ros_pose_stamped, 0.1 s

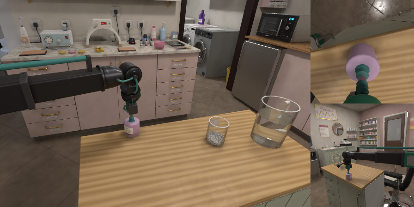R 236 -778 62, 0 -1 -100, 0 -100 1, 0. Camera -364 -667 474, 83 -28 -48, -31 -95 3
pose: {position: {x: 0.2363, y: -0.7778, z: 0.0618}, orientation: {x: 1.000, y: 0.000, z: 0.000, w: 0.003}}
gripper: {position: 0.0000}

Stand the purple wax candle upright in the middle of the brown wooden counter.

pose: {position: {x: 0.2359, y: -0.7781, z: 0.0651}, orientation: {x: 1.000, y: 0.000, z: 0.000, w: 0.003}}
